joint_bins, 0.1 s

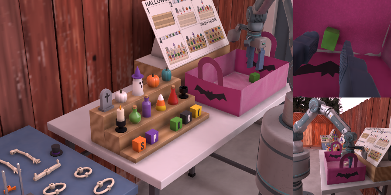R joints 48 45 87 0 49 59, 445 -465 76, 0 1 -100, 95 -30 0, 41. Torso joints 99. Base. Camera -345 1408 861, 54 -72 -43, -80 -60 -1

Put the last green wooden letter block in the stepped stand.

129 129 128 128 128 127 115 128 128 128 128
